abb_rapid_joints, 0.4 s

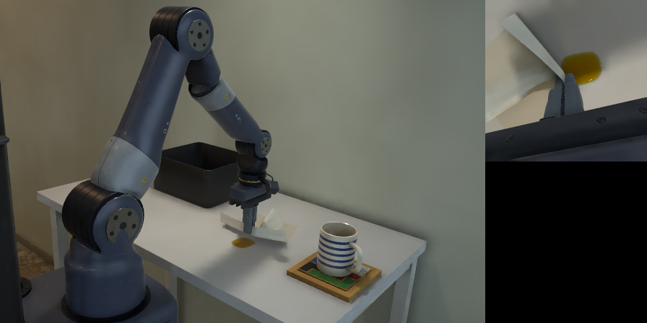R joints 1 34 98 0 48 88, 470 -9 32, 0 -1 -100, -100 -2 0, 2. Torso joints 531. Base. Camera -377 -680 534, 74 61 -29, 65 -76 5
MoveAbsJ [1.2,34.3,97.9,-0.5,47.7,88.0], vmax, fine, tool0;
g_MoveTo 1.6;
Set_torso [530.8];
Set_base [0.0,0.0,0.0];

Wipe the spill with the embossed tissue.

MoveAbsJ [1.4,29.9,106.7,-0.6,43.4,88.6], vmax, fine, tool0;
g_MoveTo 0.0;
Set_base [0.0,0.1,0.0];
